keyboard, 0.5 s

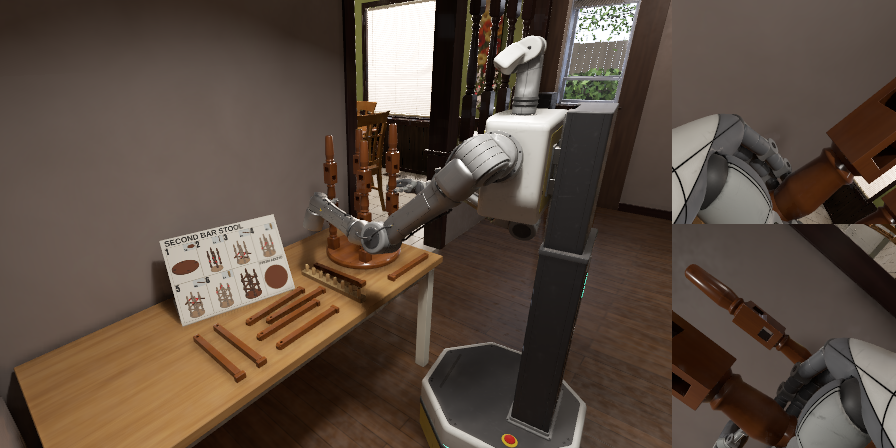R 220 515 1591, -86 3 -52, -52 0 86, 30, tips 14 25 133, 25 71 135, 7 72 135, -11 74 131. L -43 546 1582, 69 6 72, 72 1 -69, 28, tips 15 -26 134, 25 -70 135, 7 -71 135, -12 -74 131. Base. Camera 1411, -2 39 92, 100 4 0

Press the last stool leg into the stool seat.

R> x15 L> a1 f7 x15 thumb 0 0 1
